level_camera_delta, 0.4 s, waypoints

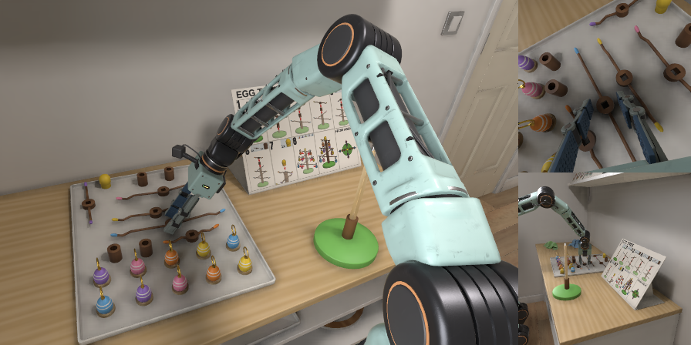R -169 633 691, -52 85 -10, -16 1 99, 48. Base. Camera 1424, 4 57 82, 100 -7 0

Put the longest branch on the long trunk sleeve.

R500500500500500500471 B500500500
